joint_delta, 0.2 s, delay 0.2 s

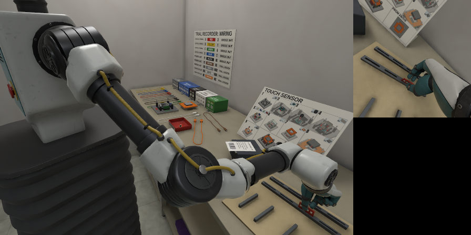R joints 7 50 70 50 -47 -1, 439 -613 47, 0 1 -100, 97 -26 0, 11, tips 15 34 124, 24 60 125, 6 60 126, -10 40 66, -21 39 60. Torso joints 458. Base. Camera -139 -614 534, 65 64 -41, 70 -72 -1

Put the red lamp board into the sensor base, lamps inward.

R505492487498506490499t500500500i500499500m500500500r500500499l500500500 B500500500
